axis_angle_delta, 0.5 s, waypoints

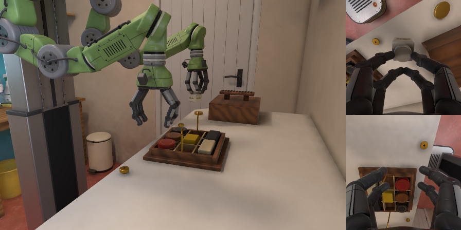R 480 -159 145, 0 0 -100, -99 -11 0, 61, tips 19 -39 147, 18 39 147, -18 38 146, -18 -39 147. L 466 322 153, 9 -5 -99, 46 89 0, 29, tips 18 21 147, 18 -24 146, -18 -4 146, -18 6 146. Base. Camera 763 -740 333, -36 90 -26, 93 37 0

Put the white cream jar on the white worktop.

right position: -0.2 7.7 -1.2; rotation: 0.04 0.03 1.00 4.3; gripper: 6.2; thumb: 0.0 0.0 0.0; index: 0.0 0.0 0.0; middle: 0.0 0.0 0.0; ring: 0.0 -0.1 0.0
left position: -2.3 5.8 -3.7; rotation: 0.01 0.03 1.00 18.1; gripper: 1.4; thumb: 0.0 -1.2 -0.4; index: 0.0 1.8 -0.6; middle: 0.0 1.6 -0.8; ring: 0.0 -1.5 -0.7
base: 0.0 0.0 0.0
